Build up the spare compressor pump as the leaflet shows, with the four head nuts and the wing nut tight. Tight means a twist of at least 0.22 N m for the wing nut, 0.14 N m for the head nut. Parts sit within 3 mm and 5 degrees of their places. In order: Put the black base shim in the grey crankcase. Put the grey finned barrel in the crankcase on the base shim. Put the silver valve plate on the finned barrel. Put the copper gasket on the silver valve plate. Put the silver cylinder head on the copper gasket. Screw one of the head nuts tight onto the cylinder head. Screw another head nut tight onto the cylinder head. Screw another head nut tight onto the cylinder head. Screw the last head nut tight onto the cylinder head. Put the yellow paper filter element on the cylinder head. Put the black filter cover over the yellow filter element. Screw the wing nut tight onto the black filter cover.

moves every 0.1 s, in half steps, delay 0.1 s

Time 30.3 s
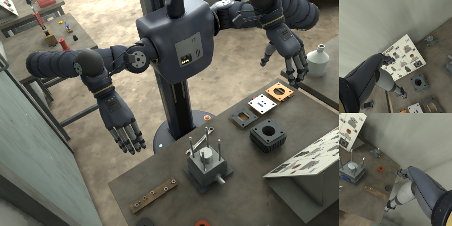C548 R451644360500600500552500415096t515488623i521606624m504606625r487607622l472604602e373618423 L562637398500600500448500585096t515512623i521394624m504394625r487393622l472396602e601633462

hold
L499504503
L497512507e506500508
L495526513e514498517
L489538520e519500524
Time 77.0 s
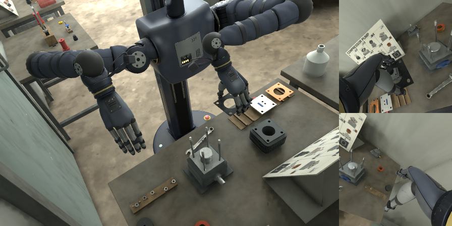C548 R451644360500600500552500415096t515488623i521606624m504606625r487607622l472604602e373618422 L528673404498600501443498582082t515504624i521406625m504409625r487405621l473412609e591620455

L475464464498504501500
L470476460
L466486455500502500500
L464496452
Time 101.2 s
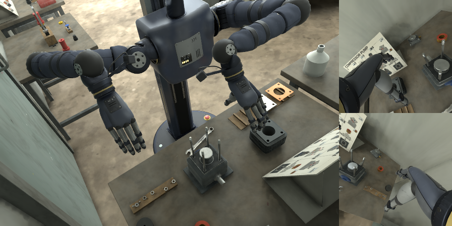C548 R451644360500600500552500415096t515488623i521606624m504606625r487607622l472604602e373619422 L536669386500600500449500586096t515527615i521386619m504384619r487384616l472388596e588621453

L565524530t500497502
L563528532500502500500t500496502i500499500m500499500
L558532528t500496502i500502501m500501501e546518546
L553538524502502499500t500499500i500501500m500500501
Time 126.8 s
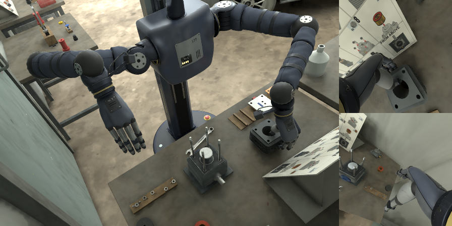C548 R451644360500600500552500415096t515488623i521606624m504606625r487607622l472604602e373619423 L569714389483594529454466582024t515472624i519434625m504433625r487435622l473437609e606647465

hold
hold
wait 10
L500496500
L500494500
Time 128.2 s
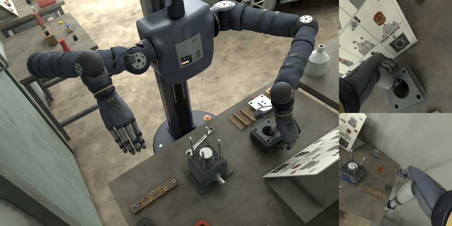C548 R451644360500600500552500415096t515488623i521606624m504606625r487607622l472604602e373619423 L569714389483594529454467582024t516472624i522434626m505433625r487435622l473437609e606647465

L500490500
L501488502
L500484500
L500482500
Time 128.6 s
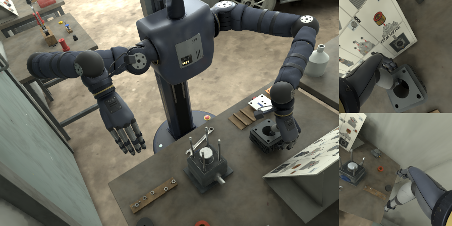C548 R451644360500600500552500415096t515488623i521606624m504606625r487607622l472604602e373619423 L569714389483594529454466582024t516472624i522433626m505433626r487434622l473437609e606647466

L497478499
L499476498
L499478498
hold
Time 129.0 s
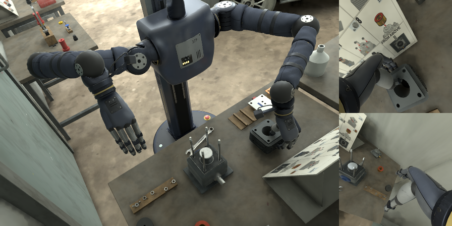C548 R452644360500600500552500415096t515488623i521606624m504606625r487607622l472604602e373619423 L569713389484594529454467582024t517472624i522432626m505432626r487435622l473437609e606647466

hold
hold
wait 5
L498482501506500505500
L500478500509500506500
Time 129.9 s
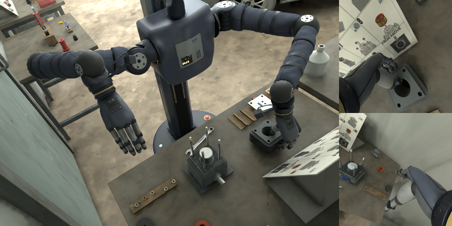C548 R452644360500600500552500415096t515488623i521606624m504606625r487607622l472604602e373619423 L569713389484594529454467582024t518472624i522432626m505432626r487435622l473437609e606646466

L498476501509500506500
L498476501509500506500
L498476501509500506500
L501464497509500506500
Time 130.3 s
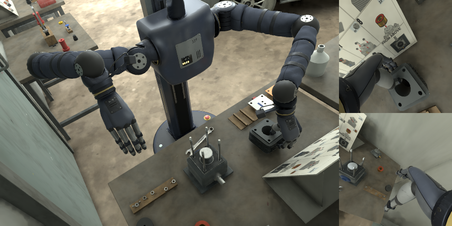C548 R452644360500600500552500415096t515488623i521606624m504606625r487607622l472604602e373619423 L569711389481593532455463581025t518471624i522431626m505432626r487435622l473437609e606646465

L501464497510500508500
L501472497510500508500
L498482501
hold
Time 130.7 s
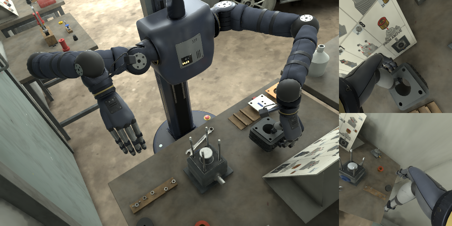C548 R452644360500600500552500415096t515488623i521606624m504606625r487607622l472604602e373619423 L569708389479591536456458579025t518471624i522430626m505431627r487435622l473437609e605645464

L499484503505498504500
hold
L500484500505500504500
hold
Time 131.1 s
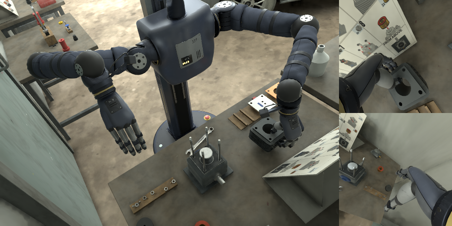C548 R452644360500600500552500415096t515488623i521606624m504606625r487607622l472604602e373619423 L569708389478590537456457579025t518471624i522430626m505431627r487435622l473437609e605645464

L498484501
L498484501505500504500
hold
hold
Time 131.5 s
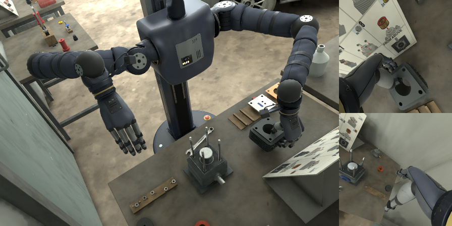C548 R452644360500600500552500415096t515488623i521606624m504606625r487607622l472604602e373619423 L569708389478590537456457579025t518471624i522430626m505431627r487435622l473437609e604645464

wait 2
L499484503
L498482504
L496482505
L498482504e499492498
hold
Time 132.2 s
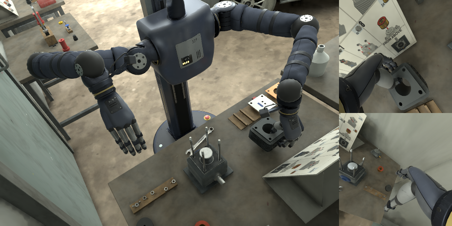C548 R452644360500600500552500415096t515488623i521606624m504606625r487607622l472604602e373619423 L569708389478590537456457579025t518471624i522430626m505431627r487435622l473437609e604645464

hold
hold
hold
hold
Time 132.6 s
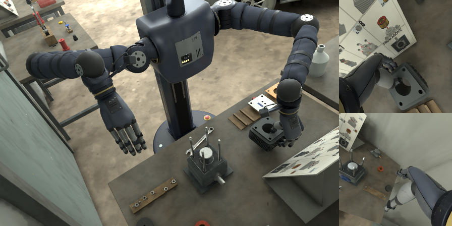C548 R452644360500600500552500415096t515488623i521606624m504606625r487607622l472604602e373618422 L569708389478590537456457579025t518471624i522430626m505431627r487435622l473437609e605645464

hold
hold
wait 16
R498494504 L498482501
R496486505e500488500 L498472501e499482498
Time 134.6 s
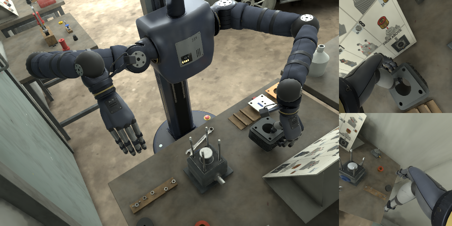C548 R452644360500600500552500415096t515488623i521606624m504606625r487607622l472604602e373618422 L569708389478590537456457579025t518471624i522430626m505431627r487435622l473437609e605645464

R496472505e500474500 L498458501e499468498
R496460505e500462500 L500444500e499456498
R496450505e503454501 L498436501e499452498
R498446504e503452501 L498432501e499450498
